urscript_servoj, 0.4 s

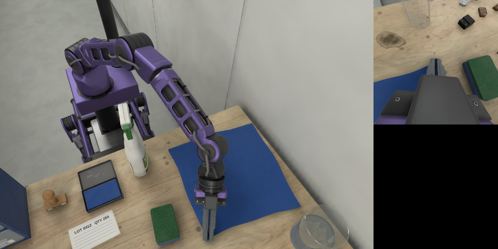R joints -27 56 -17 58 -26 42 66, 778 139 19, 59 -32 -74, -48 -88 0, 4. Torso joints 45. Camera 915 10 751, -54 26 -80, 43 90 0
servoj([-0.4796, 0.9800, -0.2980, 1.0051, -0.4499, 0.7260, 1.1464])
rq_move(241)
set_torso([0.045])

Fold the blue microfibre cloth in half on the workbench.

servoj([-0.4746, 0.9579, -0.2926, 0.9959, -0.4451, 0.7472, 1.1260])
rq_move(255)
